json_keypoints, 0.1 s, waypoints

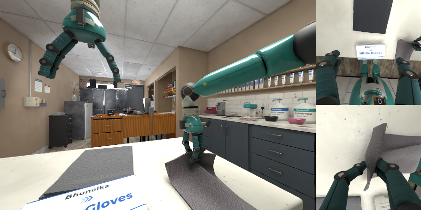R 511 -276 920, -5 0 -100, -100 -1 5, 0, tips 0 -10 146, 12 5 147, -12 10 148. L 504 53 1184, 0 0 -100, 0 -100 0, 126, tips 0 75 145, 12 -74 147, -12 -74 147. Head -20 0. Camera 193 -30 1105, 94 -33 0, -33 -94 0
{"right": {"points": [517.0, -275.4, 1039.5, 521.6, -275.9, 919.1, 501.2, -276.1, 920.1], "thumb": [0.0, -10.1, 146.2], "index": [11.5, 5.3, 147.4], "middle": [-11.5, 9.6, 147.6]}, "left": {"points": [503.7, 52.9, 1303.6, 504.0, -19.8, 1183.4, 504.1, 126.3, 1183.9], "thumb": [0.0, 75.1, 145.4], "index": [11.5, -74.0, 146.6], "middle": [-11.5, -74.0, 146.6]}, "head": [-0.341, -0.004]}

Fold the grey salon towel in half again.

{"right": {"points": [515.5, -276.0, 1039.1, 519.9, -276.5, 918.8, 499.9, -276.6, 919.7], "thumb": [0.0, 5.9, 138.8], "index": [11.5, -7.0, 141.6], "middle": [-11.5, -3.1, 141.6]}, "left": {"points": [504.0, 52.8, 1303.4, 503.9, -20.3, 1183.4, 504.1, 125.8, 1183.4]}}
